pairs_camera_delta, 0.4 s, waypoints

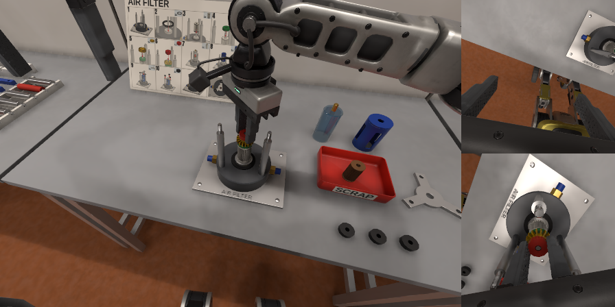R 32 -45 410, -1 64 76, -51 -66 55, 25. L -204 -106 236, 0 64 77, 100 7 -6, 110. Base. Head 5 50. Camera 427, 0 -64 -77

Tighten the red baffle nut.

R: position x=+0 y=+0 z=+0 rotation rx=+0.0 ry=+2.0 rz=+2.4 grip=-10 | L: position x=+0 y=+0 z=+0 | base forward=+0 left=+0 turn_left=+0.0 | head pan=+0.0 tilt=-0.1
